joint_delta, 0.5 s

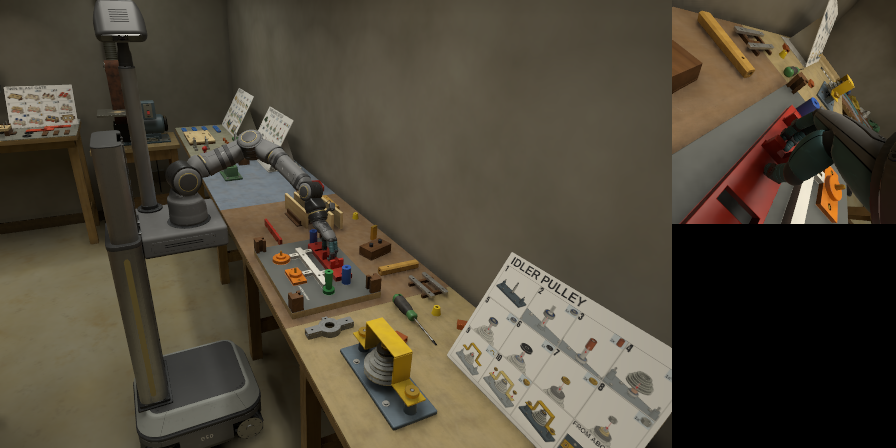R joints -8 67 -67 90 51 33 22, 445 -373 50, 0 0 -100, 8 -100 0, 29, tips 12 17 104, 18 58 105, 3 58 105. Torso joints 583. Base. Camera -92 -1558 765, 39 82 -42, 91 -42 2

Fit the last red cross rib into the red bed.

R486467465497472539501498t500503500i500500500m500500500 B500500500
